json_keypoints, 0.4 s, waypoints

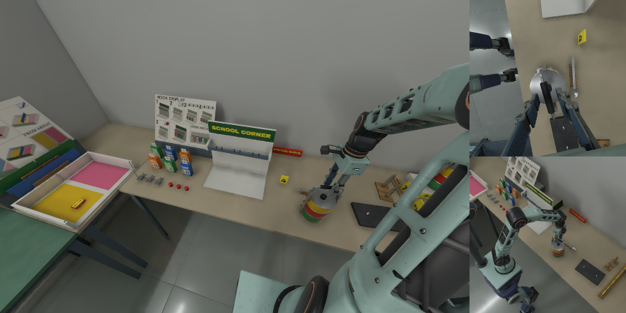R 459 -119 224, -1 -1 -100, 99 15 -1, 40. Base. Camera 0 156 739, 70 19 -69, 25 -97 0
{"arm": {"points": [459.2, -118.5, 343.6, 428.9, -123.8, 223.8, 488.3, -114.7, 223.5]}, "base": [0.0, 0.0, 0.000]}

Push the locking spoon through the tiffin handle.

{"arm": {"points": [464.2, -122.8, 372.9, 433.8, -127.8, 253.1, 493.3, -118.7, 252.7]}, "base": [0.1, 0.1, 0.000]}
